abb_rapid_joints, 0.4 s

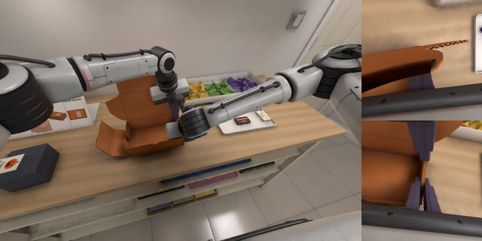R joints 97 29 -114 119 47 -73 99, 507 -95 896, 61 1 -80, 4 -100 2, 9. L joints 98 -5 -104 55 103 -71 60, 563 -89 934, 14 -17 -98, 1 -99 17, 0. Torso joints 355. Base. Camera 145 -16 1327, 69 -15 -71, -22 -98 0
T_ROB_R: MoveAbsJ [97.4,29.3,-113.6,118.8,46.9,-72.6,99.1], vmax, fine, tool0;
T_ROB_R: g_MoveTo 8.7;
T_ROB_L: MoveAbsJ [97.8,-4.9,-103.8,54.9,103.1,-70.5,59.8], vmax, fine, tool0;
T_ROB_L: g_MoveTo 0.0;
Set_torso [354.9];
Set_base [0.0,0.0,0.0];

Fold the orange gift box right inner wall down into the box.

T_ROB_R: MoveAbsJ [97.6,29.0,-113.7,118.5,47.6,-73.0,98.8], vmax, fine, tool0;
T_ROB_R: g_MoveTo 5.4;
T_ROB_L: MoveAbsJ [95.8,-5.9,-105.3,53.4,102.1,-69.4,59.5], vmax, fine, tool0;
Set_torso [353.4];
